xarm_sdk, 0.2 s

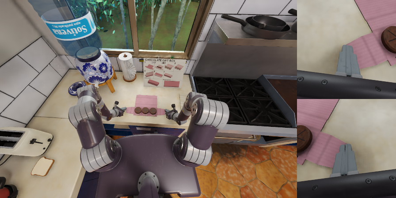R 430 -189 18, 68 30 -66, 41 -91 0, 0. L 469 204 18, 61 -43 -67, -58 -81 0, 0. Base. Camera 13 -3 864, 55 -2 -83, -4 -100 0
right.set_servo_cartesian([429.7, -188.6, 18.5, 179.6, -48.3, 24.4])
right.set_gripper_position(0)
left.set_servo_cartesian([468.8, 203.6, 18.5, -179.8, -47.9, -35.5])
left.set_gripper_position(0)
base.move(0.0, 0.0, 0.0)

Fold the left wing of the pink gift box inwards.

right.set_servo_cartesian([430.1, -188.3, 18.5, 179.6, -48.3, 24.3])
right.set_gripper_position(136)
left.set_servo_cartesian([469.0, 205.5, 18.6, -179.9, -48.0, -35.5])
base.move(0.0, -0.1, 0.0)
